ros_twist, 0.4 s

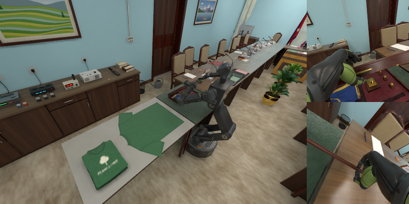R 454 -494 68, 1 -1 -100, 96 -30 1, 1, tips 17 34 107, 19 57 108, 6 44 65, -10 42 57, -21 41 52. L 450 -46 223, 29 -56 -78, -92 7 -39, 59, tips 15 -10 124, 21 -83 125, 4 -84 125, -12 -84 122, -28 -86 109. Base. Camera -265 1481 1147, 52 -59 -62, -73 -68 4

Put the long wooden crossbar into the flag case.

right_twist: {linear: {x: -0.129, y: 0.080, z: 0.004}, angular: {x: 0.01, y: 0.00, z: 0.21}}
right_gripper: {position: 0.000}
right_thumb: {thumb_x: 0.000, thumb_y: 0.000, thumb_z: 0.000}
right_index: {index_x: 0.000, index_y: 0.000, index_z: 0.000}
right_middle: {middle_x: 0.000, middle_y: 0.000, middle_z: 0.000}
right_ring: {ring_x: 0.000, ring_y: 0.000, ring_z: 0.000}
right_little: {little_x: 0.000, little_y: 0.000, little_z: 0.000}
left_twist: {linear: {x: 0.084, y: -0.008, z: 0.062}, angular: {x: 0.04, y: 0.28, z: -0.01}}
left_gripper: {position: 0.055}
left_thumb: {thumb_x: 0.000, thumb_y: 0.000, thumb_z: 0.000}
left_index: {index_x: 0.000, index_y: 0.000, index_z: 0.000}
left_middle: {middle_x: 0.000, middle_y: 0.000, middle_z: 0.000}
left_ring: {ring_x: 0.000, ring_y: 0.000, ring_z: 0.000}
left_little: {little_x: 0.000, little_y: 0.000, little_z: 0.000}
cmd_vel: {linear: {x: 0.000, y: 0.000}, angular: {z: 0.000}}
